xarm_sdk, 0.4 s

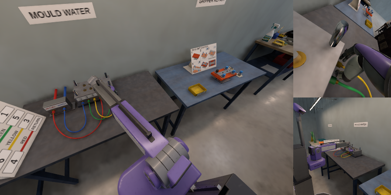R 775 -31 72, 13 10 -99, -27 -95 -14, 37, tips 15 22 122, 24 74 123, 6 74 123, -8 31 78, -19 32 71. Base. Camera 20 124 808, 53 -40 -75, -60 -80 0
arm.set_servo_cartesian([774.8, -31.4, 71.9, -172.0, -5.7, -16.6])
arm.set_gripper_position(342)
arm.move_thumb(15.4, 21.6, 121.7)
arm.move_index(23.6, 74.1, 122.7)
arm.move_middle(6.4, 74.0, 122.7)
arm.move_ring(-8.5, 31.0, 77.7)
arm.move_little(-18.8, 31.7, 71.4)
base.move(0.0, 0.0, 0.0)

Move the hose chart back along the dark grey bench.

arm.set_servo_cartesian([727.3, -20.2, 123.8, -172.0, -5.8, -16.6])
arm.set_gripper_position(324)
arm.move_thumb(15.3, 21.8, 121.7)
arm.move_index(23.6, 72.9, 122.8)
arm.move_middle(6.6, 72.5, 122.6)
arm.move_ring(-8.9, 31.5, 77.0)
arm.move_little(-17.8, 32.4, 70.9)
base.move(0.1, 0.0, 0.0)
